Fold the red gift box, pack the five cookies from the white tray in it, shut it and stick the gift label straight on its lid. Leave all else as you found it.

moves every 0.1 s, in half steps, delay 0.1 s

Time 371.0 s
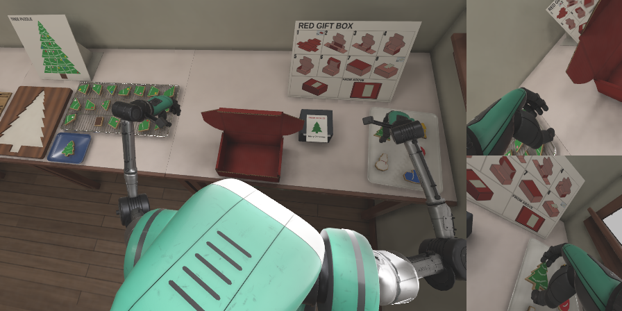C567 R608715356505600501543497590056t515510624i524582625m506580625r490542556l478542551e612677248 L419695371500600500454500411035t515478624i521428626m504428625r488427621l473425609e392700289

R428474458502492499500
R424480463503494500500
R423486469503494500500
R426490472502492499500
R425494475500492500500
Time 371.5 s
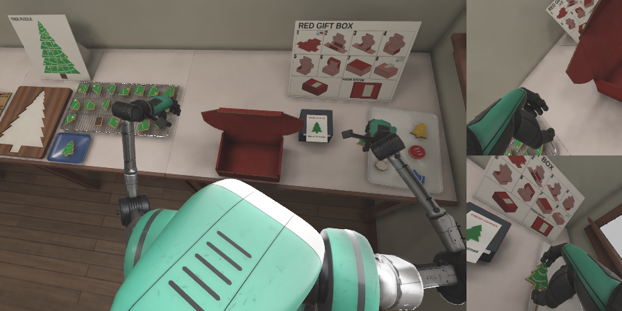C567 R588709346506600505537493593055t515510624i524582625m506580625r490542556l478542551e614673244 L419695371500600500454500411035t515478624i521428626m504428625r488427621l473425609e392700289

R423494479501492502500
R422494480503492500500
R422494480502494499500
R422494480500494500500
R423494479501492502500
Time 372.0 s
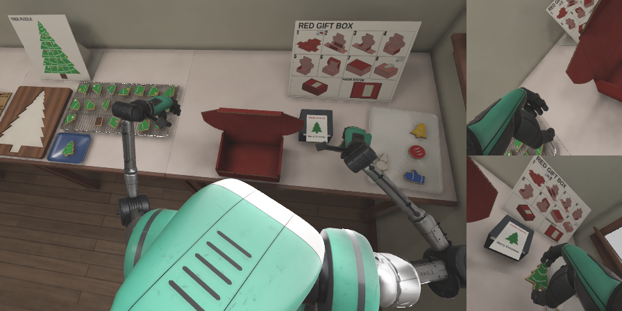C567 R568708340506600507531492595055t515510624i524582625m506580625r490542556l478542551e610682250 L419695371500600500454500411035t515478624i521428626m504428625r488427621l473425609e392700289

R423496479503492500500
R420496481502492499500
R417498481502492499500e467538546
R418500482502492499500
R421500485500494500500
